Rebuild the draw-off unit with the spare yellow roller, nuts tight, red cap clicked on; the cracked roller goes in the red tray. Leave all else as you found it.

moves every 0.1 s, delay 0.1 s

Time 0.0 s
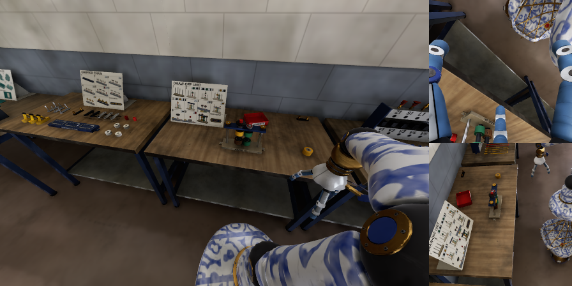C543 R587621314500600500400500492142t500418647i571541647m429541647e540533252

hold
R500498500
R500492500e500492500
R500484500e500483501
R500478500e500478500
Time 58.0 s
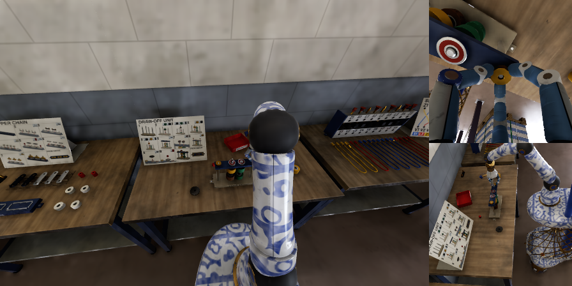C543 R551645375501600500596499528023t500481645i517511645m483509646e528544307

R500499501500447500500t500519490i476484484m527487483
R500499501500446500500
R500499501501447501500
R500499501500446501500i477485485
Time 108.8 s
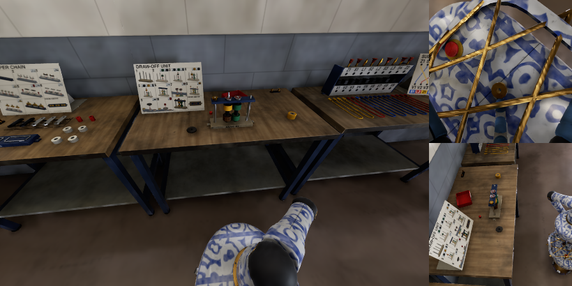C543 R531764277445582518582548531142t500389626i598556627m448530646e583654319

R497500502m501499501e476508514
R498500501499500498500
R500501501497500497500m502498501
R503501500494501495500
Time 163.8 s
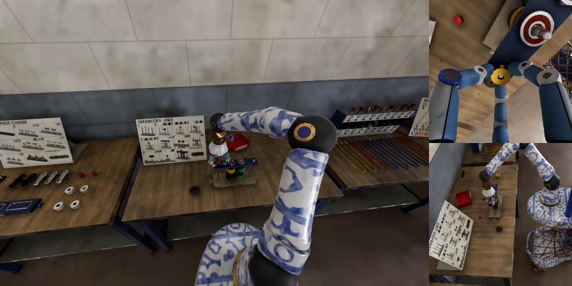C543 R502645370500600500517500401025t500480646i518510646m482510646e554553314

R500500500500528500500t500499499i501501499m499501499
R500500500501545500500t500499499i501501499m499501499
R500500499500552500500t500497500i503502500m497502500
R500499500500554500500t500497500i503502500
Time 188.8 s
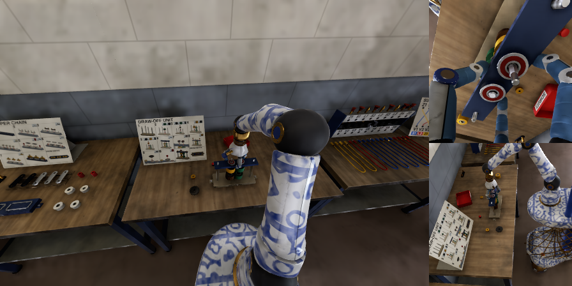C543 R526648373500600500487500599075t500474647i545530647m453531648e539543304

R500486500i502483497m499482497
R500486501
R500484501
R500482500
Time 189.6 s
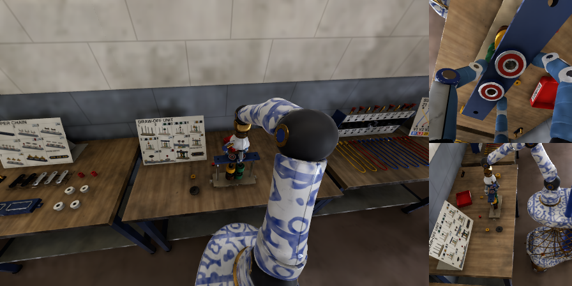C543 R526637373500600500487500599074t500470651i546526648m456528647e538540299

Rt500531487i492480497m512477497
Rt500533485i492483497m510477496
hold
hold
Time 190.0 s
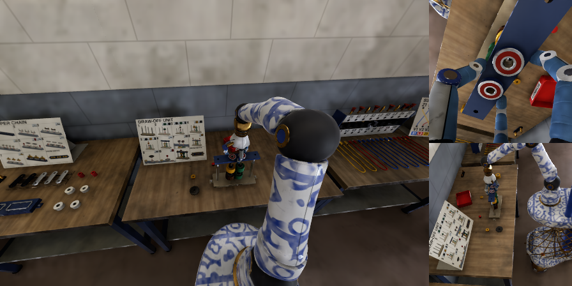C543 R526636373500600500487500599073t500471651i546525648m456527647e538540299

Rt500511494i497501499m500497499
R500495500t500515492i496501498m500495499
R501489501t500517491i495500497m501493498
R505485505500501500500t500522488i496495497m504489497
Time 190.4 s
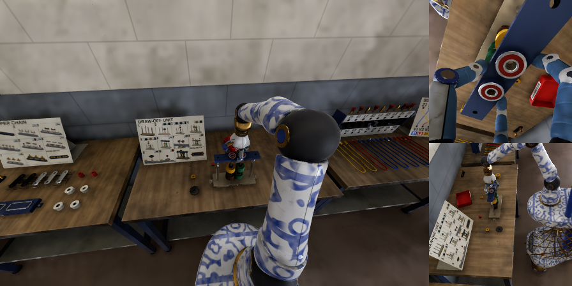C543 R526634373500600500487500599074t500474648i543532646m453530646e538540298

R512486510500502500500t500526486i497488498m506485498
R520490517500503501500t500529485i498481499m509481498
R526494523501505501500
R530498526501506501500
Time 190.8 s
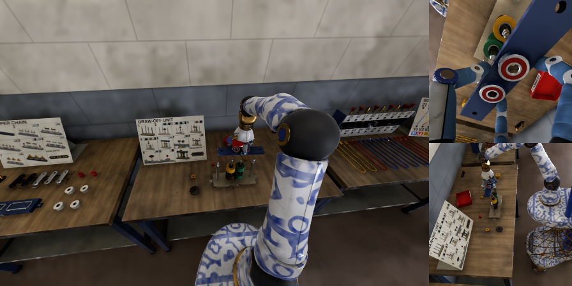C543 R534630380499600500492500600073t500476646i543533645m453530645e540542302

R532501528500506501500t500505501i501490503m504494502
R533505528500506502500t500508501i501484504m506489503
R532510527501506502500t500513500i500481504m507486503
R530515525501506501500t500520495i497479501m508482501
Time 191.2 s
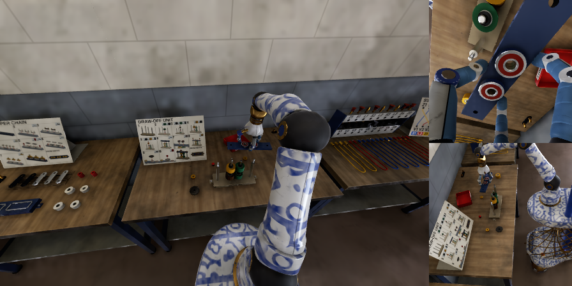C543 R547633392496600500501500600074t500470651i546526649m456529648e546550312

R527521524501506501500t500528490i494480498m508480499
R526526523501506501500t500532486i496485497m505479497
R525528522501506501500
R524529520501506501500
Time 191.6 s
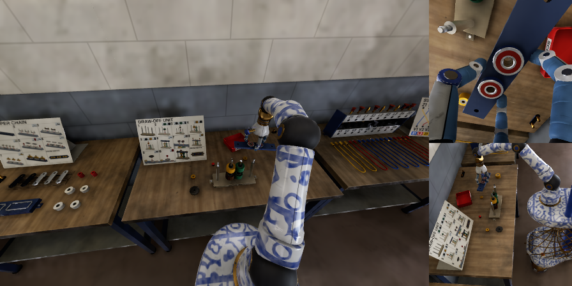C543 R558644402494600500509500600073t500471651i546525649m457528648e552560323

R522530519501505502500
R518530516501505501500
R514528512501504501500
R508526507
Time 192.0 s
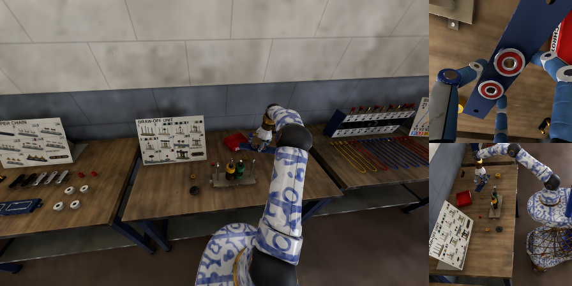C543 R566657408492600501516500599073t500471651i546526648m456528648e557572330

R503525503500501500500
R500525500
R500524500
R500524499
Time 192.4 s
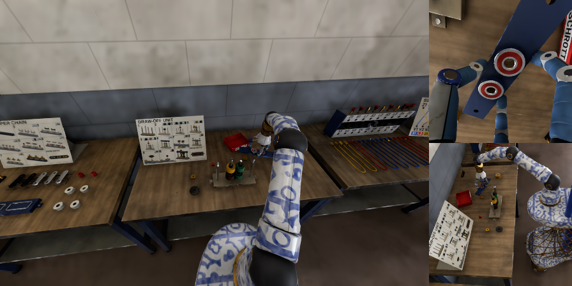C543 R567668409492600501517501598073t500471651i546526648m456528648e558578333

R500524499
R500524500
R500522500
R500517500
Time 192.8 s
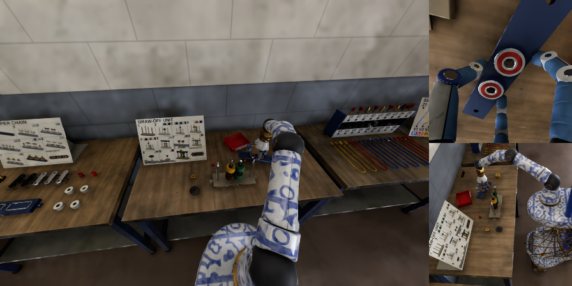C543 R567679409492600501517501598073t500471651i546526648m456528648e558583336

R500512500
R500507500
R500505499
R500503499
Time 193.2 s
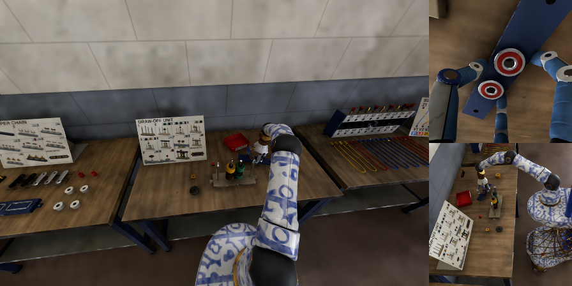C543 R567683410492600501517500598073t500472650i546526648m456528648e559585337

Rt500510495i497499498m500496498
R500502500t500514492i497499497m499494497
Rt500515491i498499497m497492497
Rt500520489i497495497m498488497
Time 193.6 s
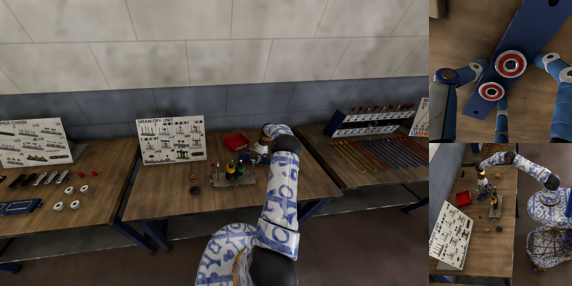C543 R567684409492600501517500599074t500473647i545531646m455530646e559585337

R500499500501501500500t500509493i506501499m491497499
Rt500480500i515504500m485504500
Rt500475501i518502499m485505499
Rt500468502i518501498m487508498
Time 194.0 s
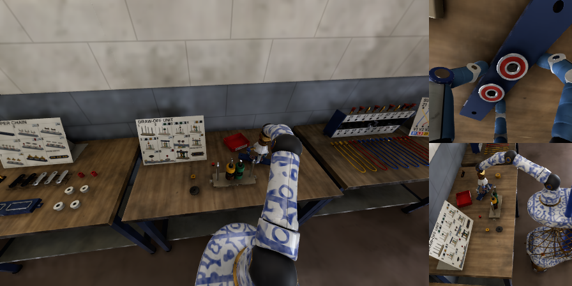C543 R567684410492600502518499598098t500461646i555535645m442532645e559585337

R500502500t500476500i510503500m495507500
Rt500492500i501503502m501504502
Rt500503500i495502502m504500502
Rt500508500i494499502m504497502
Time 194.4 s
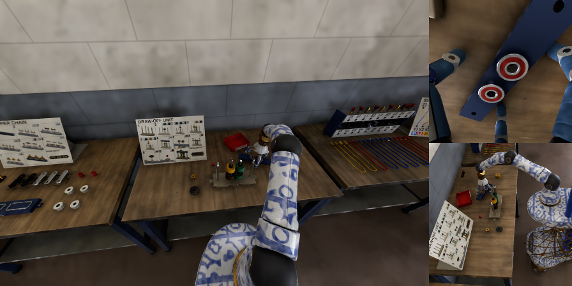C543 R567684410492600502518500598119t500442647i562538646m439538646e559585337

Rt500506500i497498501m502497501
Rt500504500i499498501
Rt500503499i500498500m500498500
hold
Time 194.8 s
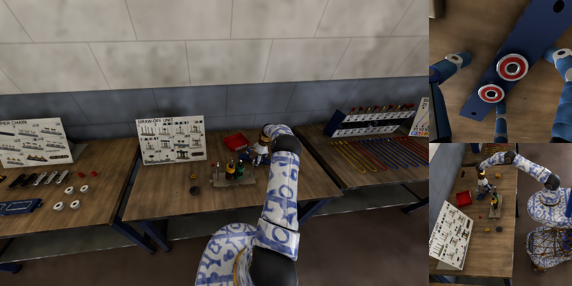C543 R567684410492600502518500598110t500449647i559536647m441535646e559585337

Rt500501500i500499500
R500498499t500488501i499499500m501499500
R500492499t500479500i502500500m498501500
R500483500t500481500
R500471500
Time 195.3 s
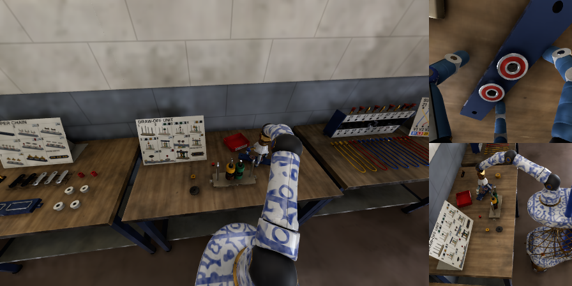C543 R567682409492600502518500598119t500436647i560535646m440535646e559583336

R500461500t500497500
R499457499
R498455498499499500500e500482490
R490458493500496500500
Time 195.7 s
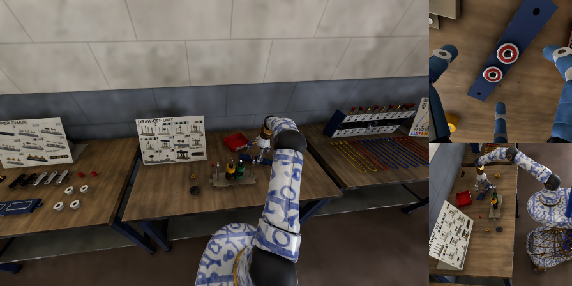C543 R567666409492600502518499598125t500430647i561535646m439535646e558575332

R482463486500492499500
R472466478500489498500
R466468474500487498500
R465470473500485498500
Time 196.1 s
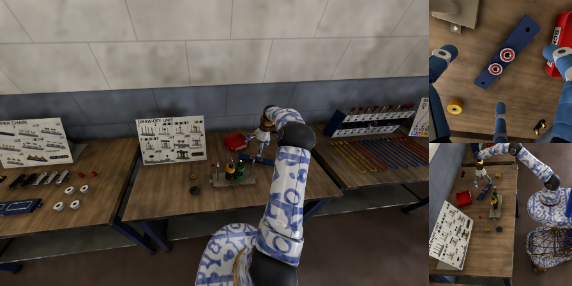C543 R558650402494600502505498600125t500430647i561535646m439535646e553560323

R465471473499485498500
R464471473499486499500
R463472471499485499500
R462476470499485498500
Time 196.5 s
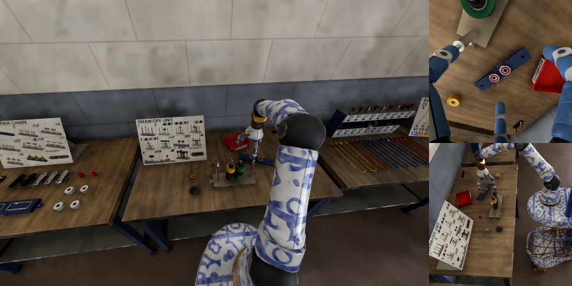C543 R543638391496600502484498599124t500430647i561535646m439535646e546548311

R461481470499486498500
R460488471499486499500
R463495472499487499500
R471507478499490499500
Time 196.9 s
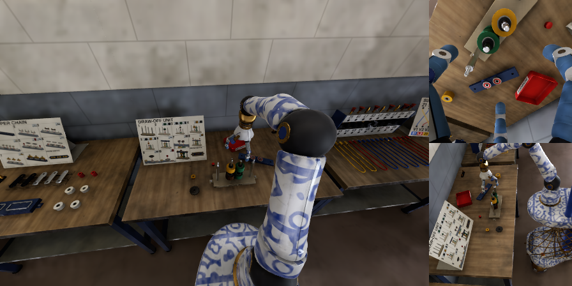C543 R527631379499600501464498593125t500430647i561535646m439535646e539541301

R480517484499493499500
R490520492499496500500
R496516497
R499510500
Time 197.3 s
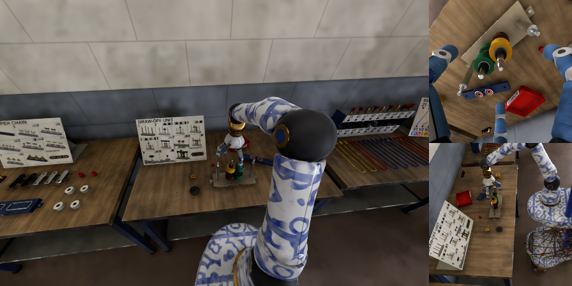C543 R520637373500600501456500590125t500430647i561535646m439535646e537541300

R500504500
hold
hold
R500507500t500506500i495498500m505497500
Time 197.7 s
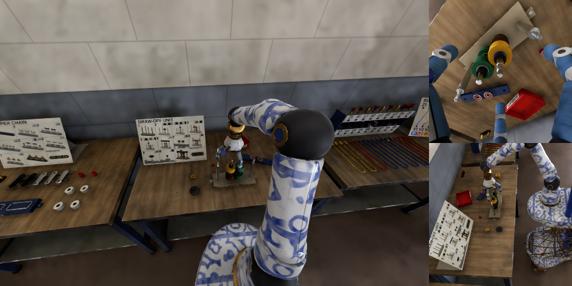C543 R520639373500600500456500590125t500430647i561535646m439535646e538541301

R500516500t500511500i490495500m510494500
R500524500t500512500i489494500m511494500
R500529500i489494500m511494500
R500529500t500504500i489494500m511494500
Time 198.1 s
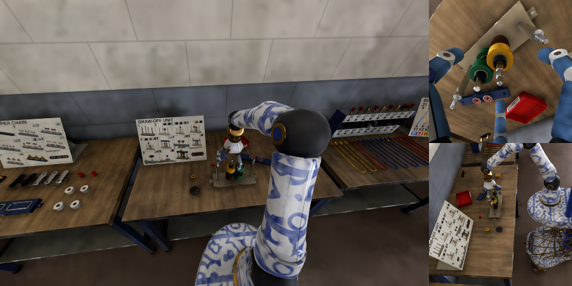C543 R520647373500600500456500590103t500441647i552530646m448530646e538543305

R501526500t500503500i489494500m511494500
R501519500t500505500i489494500m511494500
R500513500t500507500i490494500m510494500
Rt500509500i496497500m504497500
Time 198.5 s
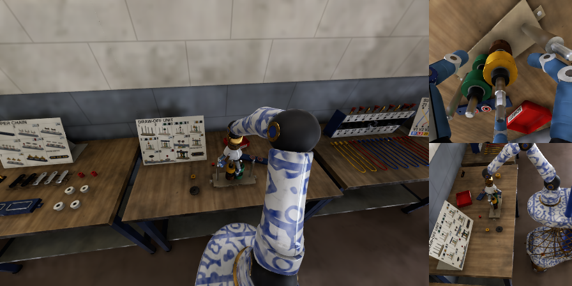C543 R520657373500600500456500590082t500445647i540523646m460523646e538546309

R500502500t500509500i496497500m504497500
R500500500t500511500
Rt500502500i495497500m505497500
Rt500504499i490495498m510495498
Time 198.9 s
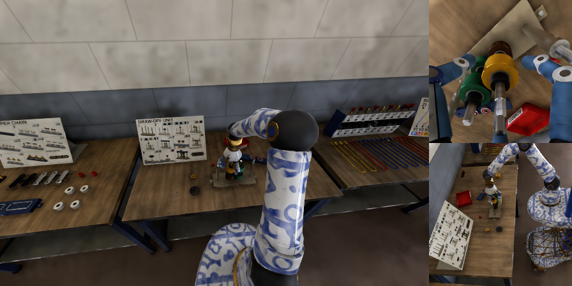C543 R520658373500600500456500590066t500457647i535520646m465520646e538546310

Rt500504500i496498500m504498500
Ri496498500m504498500
Rt500505500i498499501m502498501
Rt500505500i497498501m503498501
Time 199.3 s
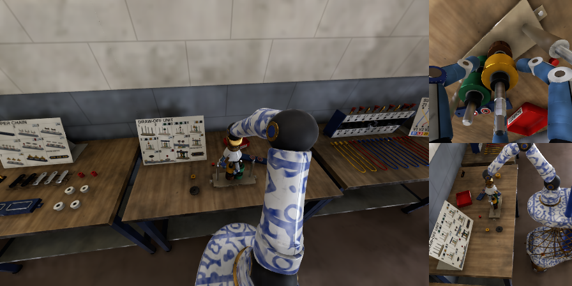C543 R520658373500600500456500590055t500461647i529517646m471517646e538546310

Rt500505500i496498500m504498500
Rt500505500i496498500m504498500
Rt500505500i495497500m505497500
Rt500502500i500499500m500499500
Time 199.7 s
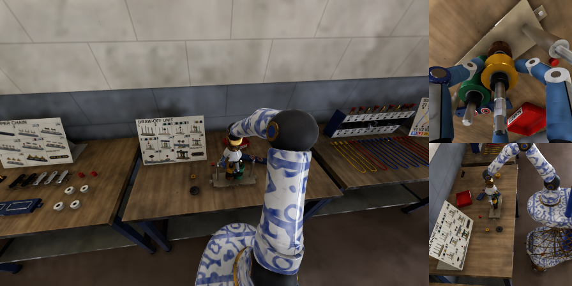C543 R520658373500600500456500590046t500467647i526515647m475515647e538546310

Rt500503499i496497498m504497498
Rt500506498i491495496m508495496
Rt500509497i488493495m512493495
Rm511494496
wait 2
R500491500
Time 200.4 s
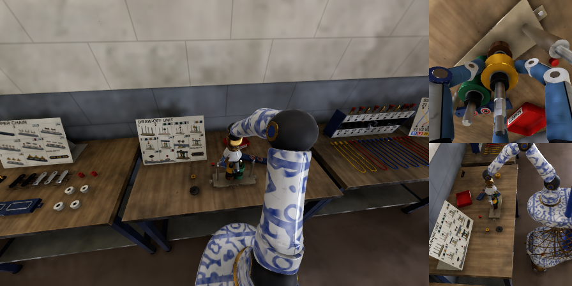C543 R520658373500600500456500590044t500468646i525515646m476514646e538546310

R500482500
R500473499
R500468499
R500467500
